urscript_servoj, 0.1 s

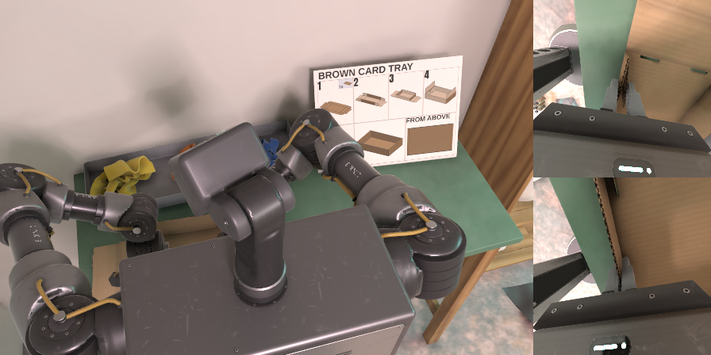R joints 75 -3 -121 104 -49 -26 -76, 335 47 21, 2 25 -97, 100 -8 0, 2. L joints 80 24 -121 122 -64 -26 91, 350 184 48, 0 0 -100, 100 -8 0, 15. Torso joints 875. Base. Camera -244 54 1203, 59 -14 -79, -25 -97 -2
servoj([1.3090, -0.0472, -2.1075, 1.8225, -0.8538, -0.4562, -1.3185]) # right
rq_move(250) # right
servoj([1.3899, 0.4133, -2.1051, 2.1302, -1.1240, -0.4527, 1.5815]) # left
rq_move(220) # left
set_torso([0.875])
set_base([0.000, 0.000, 0.0000])

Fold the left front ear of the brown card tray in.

servoj([1.3033, -0.0424, -2.1093, 1.8177, -0.8411, -0.4583, -1.3335]) # right
rq_move(255) # right
servoj([1.3884, 0.4105, -2.1041, 2.1296, -1.1245, -0.4523, 1.5833]) # left
set_base([0.000, 0.000, 0.0004])
